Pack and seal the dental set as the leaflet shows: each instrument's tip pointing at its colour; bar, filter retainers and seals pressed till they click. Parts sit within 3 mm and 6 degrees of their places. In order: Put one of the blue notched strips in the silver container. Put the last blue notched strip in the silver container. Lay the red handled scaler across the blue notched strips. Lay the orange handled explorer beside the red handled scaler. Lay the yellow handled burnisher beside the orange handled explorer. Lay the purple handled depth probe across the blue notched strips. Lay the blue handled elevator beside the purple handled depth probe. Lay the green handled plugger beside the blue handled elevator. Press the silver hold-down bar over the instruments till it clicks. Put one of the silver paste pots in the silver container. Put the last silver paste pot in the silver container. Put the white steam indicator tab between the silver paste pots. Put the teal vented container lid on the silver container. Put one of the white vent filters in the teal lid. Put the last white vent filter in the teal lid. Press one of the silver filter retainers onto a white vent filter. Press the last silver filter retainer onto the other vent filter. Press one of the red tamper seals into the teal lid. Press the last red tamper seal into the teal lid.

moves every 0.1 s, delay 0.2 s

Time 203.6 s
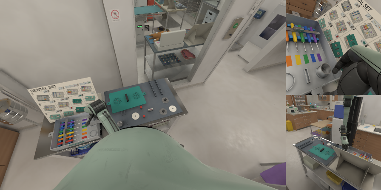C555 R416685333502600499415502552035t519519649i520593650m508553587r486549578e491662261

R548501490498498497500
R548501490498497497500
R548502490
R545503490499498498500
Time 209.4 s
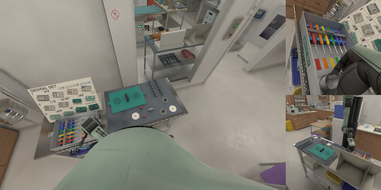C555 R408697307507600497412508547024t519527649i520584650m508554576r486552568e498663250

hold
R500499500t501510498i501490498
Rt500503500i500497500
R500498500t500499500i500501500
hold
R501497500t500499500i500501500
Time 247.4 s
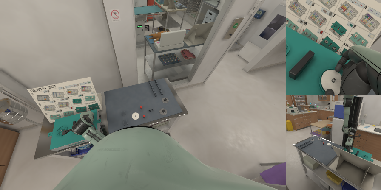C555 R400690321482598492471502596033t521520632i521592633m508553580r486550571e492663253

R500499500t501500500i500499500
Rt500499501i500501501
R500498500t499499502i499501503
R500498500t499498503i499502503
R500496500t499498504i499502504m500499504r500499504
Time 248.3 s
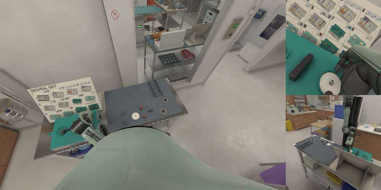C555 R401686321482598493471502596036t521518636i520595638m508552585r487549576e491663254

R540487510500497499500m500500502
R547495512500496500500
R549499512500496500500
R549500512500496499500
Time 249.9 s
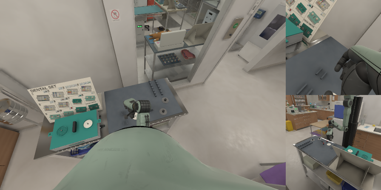C555 R479681340486598490448501586036t521518636i520594638m508553589r487548579e503663245

R513535503
R505530500
R500519500500500499500
R499508500
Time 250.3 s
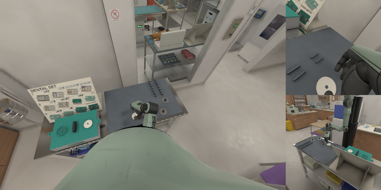C555 R489695343487599490447502585036t521518636i520594638m508553589r487548579e502663245

hold
hold
R500507499
R500513498
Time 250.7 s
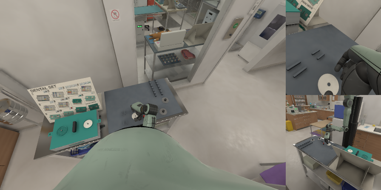C555 R489698343487599490447502585036t521518636i520594638m508553589r487548579e502663244

R500513499
R500510500
R500508500
R500506500
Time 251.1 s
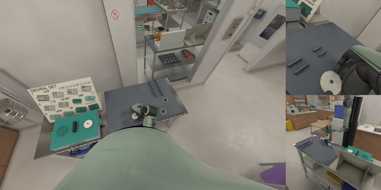C555 R489703342487599489447502585036t521518636i520594638m508553589r487548579e502663243

R500504500
Rt499500501
hold
Rt499499501
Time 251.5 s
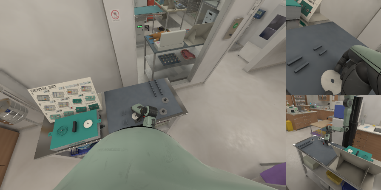C555 R489705343487599490447502585036t521518636i520594637m508553589r487548579e502663242

Rt500502497i500499497
R500505499t501505493i501495493
R500505500t501505493
R500503500t501504495i501496496
R500502500t498501502i500497501m500500499
Rt498502503i500495502m500500496r500500497
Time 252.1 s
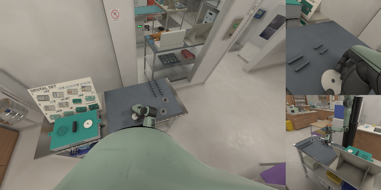C555 R489706342487599490447502585032t522521631i521593632m508553589r487548579e502663242

Rr500500496
Rt499503499i501494498m500500496
R500502500m500500496r500500497
R500500499m500500496r500500497
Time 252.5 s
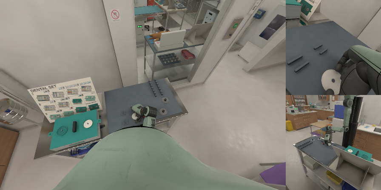C555 R489706343487599490447502585032t522521633i521593634m508553586r487548577e502663242

R500498499
R500495500t500504499i501495499m500500497r500501498
R500493500
R500490500
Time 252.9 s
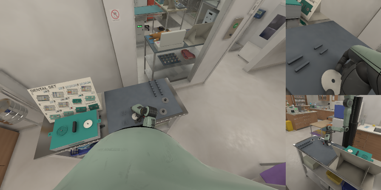C555 R489705342487599490447502585033t521520632i521592632m508553582r487548573e502663242

R500486500r500501499
R499479500
R497471499
R488464497
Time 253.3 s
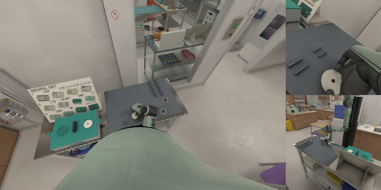C555 R489701342487599490447502585033t521520632i522592632m508553580r487550572e502663242

R476461494
R464470491
R455482488
R451492487
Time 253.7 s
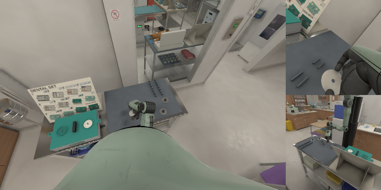C555 R483686341488599490447502585033t521520632i522592632m508553580r486550571e502663245

R450497487
R450500487
R450501487
R450501486
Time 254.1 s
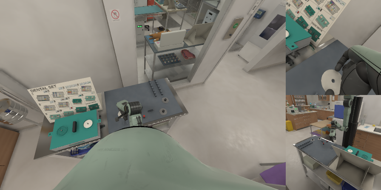C555 R462681335488599490447503585033t521520632i522592632m508553580r486550571e503663243

R449500486
R449500487
R449501487
R449501487
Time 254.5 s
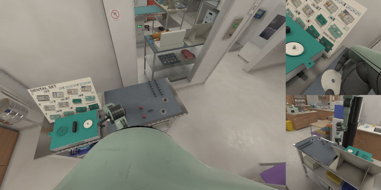C555 R440681329488599490447503585033t521520632i522592632m508553580r486550571e503663245

R449500487
R448500486
R448501486
R449501487
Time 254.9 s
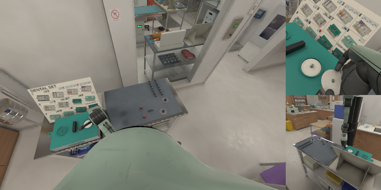C555 R417681323488599490447502585033t521520632i522592632m508553580r486550571e498663252

R449500487
R449499487
R449500487
R449500487
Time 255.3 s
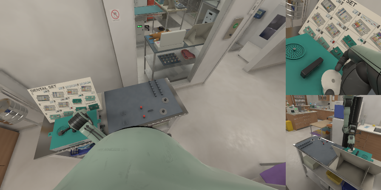C555 R394681317488599490447502585033t521520632i522592632m508553580r486550571e486661258

R450500487
R454502488
R459504489
R473509493
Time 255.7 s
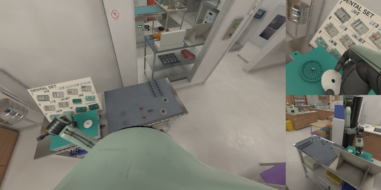C555 R371681311488599490447502585033t521520632i522592632m508553580r486550571e470657261

R487514497
R496511500
hold
hold
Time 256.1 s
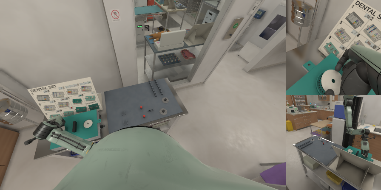C555 R358685307488599490447502585033t521520632i522592632m508553580r486550571e462654262

hold
R500503500498500502500
R500506501497500502500
R500507501498500501500
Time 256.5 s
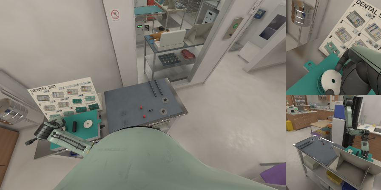C555 R358686308487599490447502585033t521520632i522592632m508553580r486550571e462654262

R500506500
R500506500
R500506500
R500504500
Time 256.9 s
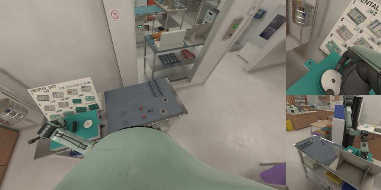C555 R358689308486598487447504585033t521520632i522592632m508553580r486550571e463654262

hold
hold
R500499500t500503499i500497500
Rt500501500i500499500
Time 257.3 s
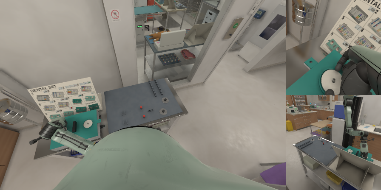C555 R357690308485598487447503585033t521520632i522592632m508553580r486550571e464655262

R500498500t500500501i500500501
Rt500499502i500501501
R500498500t498498503i499502503
R500496500t499497504i499503505m500500503r500499502
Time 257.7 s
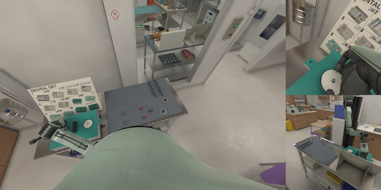C555 R357690308485598487447503585033t521520633i522592633m508553580r486550571e464654262

R500490500t499498503i499501504m500500506r500499505
R500483500m500500507r500499506
R500477500m500500506r500499505
R500475500r500499503
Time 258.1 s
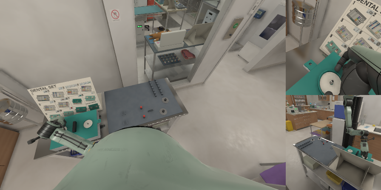C555 R357688308485598487447503585037t520518636i520595638m508552583r487549573e463654262

R501484500m500500502r500500502
hold
Rm500500501
hold
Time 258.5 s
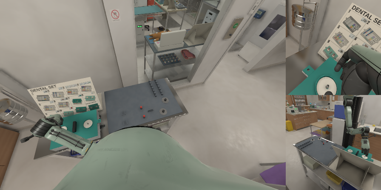C555 R358678308485598487447503585037t520518637i520595638m508552588r487548579e461653263

hold
Rt501498503i499504504
Rt502489509i499514510
Rt501479511i499524510
Rt493475507i500524505
Rt498482503i501515501
Rt500490499
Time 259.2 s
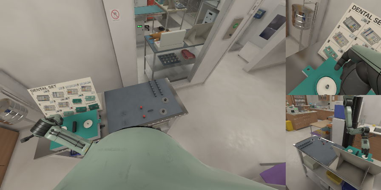C555 R358678308486598487447503585055t522507646i519610648m508552589r487549579e461653263

Rt503496499
hold
hold
R509499503t500503501i500499500
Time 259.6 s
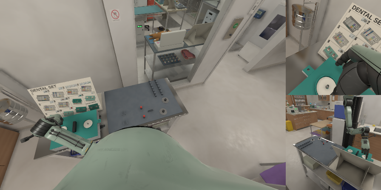C555 R358678308486598487447503585082t520488648i520625648m508552589r487549579e461653263

R520498507t500507501i500496501
R533498512501500500500t500510501i500493501
R542499516501500499500t500510500i500490501
R547500518t500510500i500489501
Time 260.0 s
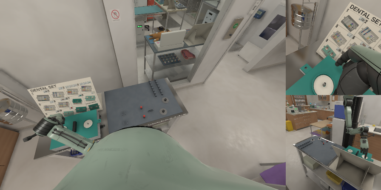C555 R362678309485598487447503585078t520490648i520623649m508552589r487549579e464654263

R549501518501500499500t500510500i500490500
R549501519t500511500i500490500
R549501519501500498500t499512500i499489500
R549501518t500512500i500489500
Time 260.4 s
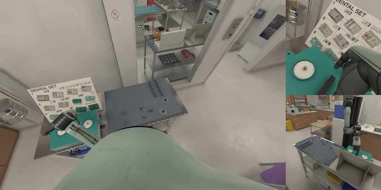C555 R382678317486598489447502585059t520503649i520610650m508552589r487549579e477659261

R550500518501500498500t500510500i500489500
R550500518t500510500i500489500
R549501518501501498500t500509500i500489500
R549501519502501498500t500509500i500490500
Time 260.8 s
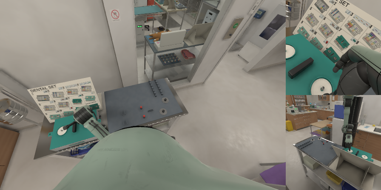C555 R404678325487599490447502585038t520517649i520596650m508552589r487549579e489662258

R549500519t500503500i500495500
R549500519501500498500t500502500i500496500
R549500518501500498500t500499500i500498500
R548500518502500498500t500503499i500494499m500500499r500500499
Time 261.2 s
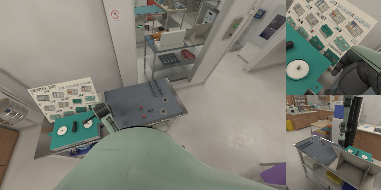C555 R426678334489599492447501585022t519527649i520585650m508552589r487549579e497663254

R549501518t500501500i500499500m499500500r500500501
R549501519501500498500i500499500
R549500519501500498500t500504500i500497500m500500499r500500499
R549500519502500498500t500502500i500501500m500500501r500499500
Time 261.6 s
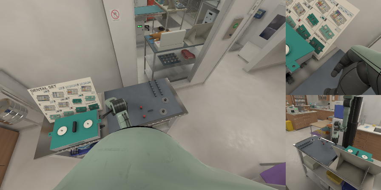C555 R448678342490599494447500585019t519528648i520581650m508552589r487549579e501663252

R549500518t500501500r500499500
R549500518501501498500r500500501
R549500519501501498500
R549500519501500498500
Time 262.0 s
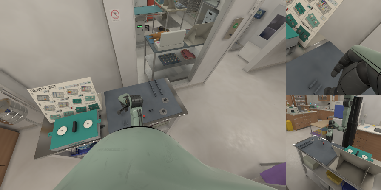C555 R470678350491600496447499585017t520530649i520582650m508552589r487548580e502663254

R549501519501500498500
R549501519501500498500
R549500519502500498500
R549499518
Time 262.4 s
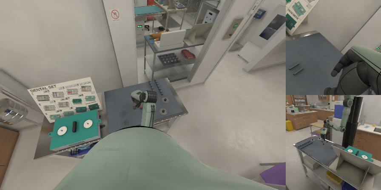C555 R493678359493600498447498585019t519530649i520582650m508552590r487548580e505662262

R549500518501501498500
R549500519
R549500519501500498500
R549500518501500498500
